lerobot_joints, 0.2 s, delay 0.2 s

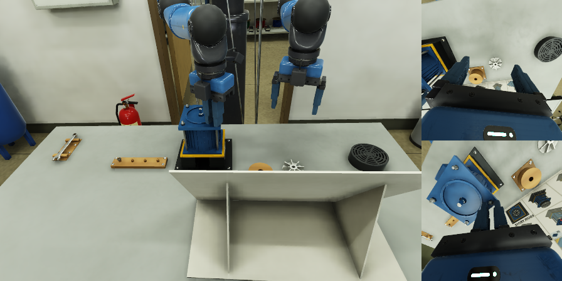R joints -22 19 82 0 -100 55, 518 -42 171, 0 0 -100, 54 84 0, 15. L joints -7 5 101 0 -105 -13, 460 171 169, 0 0 -100, 34 94 0, 94. Torso joints 840. Camera 1042 -4 525, -78 -7 -63, -5 100 -6
{"right_j1.pos": -21.6, "right_j2.pos": 18.8, "right_j3.pos": 81.9, "right_j4.pos": 0.1, "right_j5.pos": -100.4, "right_j6.pos": 54.6, "right_grip.pos": 16, "left_j1.pos": -6.7, "left_j2.pos": 4.6, "left_j3.pos": 100.5, "left_j4.pos": 0.1, "left_j5.pos": -105.1, "left_j6.pos": -13.0, "left_grip.pos": 100, "t1.pos": 840.1}

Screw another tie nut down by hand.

{"right_j1.pos": -22.0, "right_j2.pos": 19.5, "right_j3.pos": 80.7, "right_j4.pos": -0.2, "right_j5.pos": -100.1, "right_j6.pos": 31.2, "right_grip.pos": 16, "left_j1.pos": -6.7, "left_j2.pos": 4.6, "left_j3.pos": 100.5, "left_j4.pos": 0.0, "left_j5.pos": -105.1, "left_j6.pos": -13.0, "left_grip.pos": 100, "t1.pos": 840.1}
